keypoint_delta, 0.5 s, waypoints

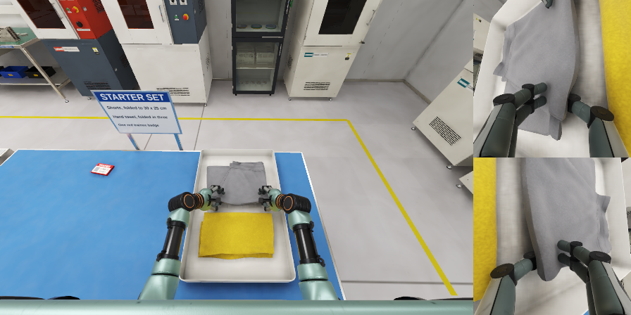R 119 746 386, -35 77 53, 1 -57 82, 16, tips 0 -17 145, 12 16 146, -12 16 147. L -75 746 387, 49 72 50, 0 57 -82, 16, tips 0 17 145, 12 -16 146, -12 -16 146. Base. Head 0 50. Camera 781, 0 77 64, 100 0 0

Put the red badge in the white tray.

R499498500501513479501489516t500488500i500511500m500511500 L501498500497515480498491517t500511501i500488500m500488500
